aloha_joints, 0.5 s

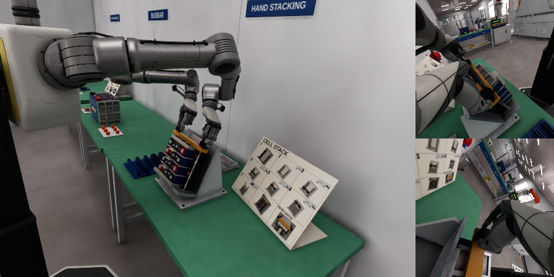R joints 87 52 -111 77 -74 103 -35, 524 -324 278, -39 12 -91, -45 -89 8, 17, tips 15 27 134, 18 72 135, 7 48 68, -12 47 60. L joints 76 6 -57 47 113 -93 -59, 581 -120 279, -39 12 -91, 48 87 -10, 18, tips 15 -28 134, 17 -75 135, 7 -49 68, -11 -47 60. Torso joints 884. Base. Camera -231 -896 682, 74 55 -38, 62 -78 7
[1.325, 0.101, -1.001, 0.822, 1.980, -1.619, -1.025, 0.17, 0.015, -0.028, 0.134, 0.017, -0.075, 0.135, 0.007, -0.049, 0.068, -0.011, -0.047, 0.060, 1.518, 0.914, -1.936, 1.345, -1.295, 1.805, -0.609, 0.17, 0.015, 0.027, 0.134, 0.018, 0.072, 0.135, 0.007, 0.048, 0.068, -0.012, 0.047, 0.060, 0.884, 0.000, 0.000, 0.000]

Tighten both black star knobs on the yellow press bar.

[1.349, 0.059, -0.987, 0.727, 1.981, -1.676, -1.114, 0.19, 0.015, -0.027, 0.134, 0.016, -0.076, 0.135, 0.007, -0.048, 0.068, -0.011, -0.047, 0.060, 1.542, 0.891, -1.998, 1.315, -1.213, 1.807, -0.563, 0.19, 0.015, 0.026, 0.134, 0.018, 0.073, 0.135, 0.007, 0.048, 0.068, -0.012, 0.047, 0.060, 0.883, 0.000, 0.000, 0.000]
